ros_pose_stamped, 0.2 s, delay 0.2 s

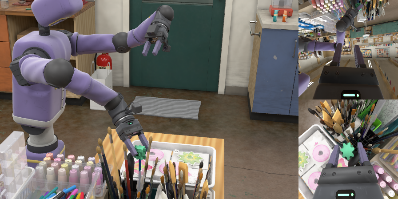R 448 -284 227, 58 -51 -63, -62 -78 7, 44. L 431 -7 454, -17 -79 -58, 91 -36 22, 31. Camera 645 -1399 871, -14 91 -39, 99 16 2
right_pose: {position: {x: 0.4483, y: -0.2836, z: 0.2271}, orientation: {x: 0.857, y: -0.282, z: 0.396, w: 0.169}}
right_gripper: {position: 0.0444}
left_pose: {position: {x: 0.4306, y: -0.0073, z: 0.4540}, orientation: {x: 0.762, y: 0.459, z: -0.313, w: 0.333}}
left_gripper: {position: 0.0307}

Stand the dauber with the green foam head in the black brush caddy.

right_pose: {position: {x: 0.4453, y: -0.2792, z: 0.2365}, orientation: {x: 0.857, y: -0.282, z: 0.397, w: 0.169}}
left_pose: {position: {x: 0.4306, y: -0.0074, z: 0.4540}, orientation: {x: 0.762, y: 0.459, z: -0.314, w: 0.333}}
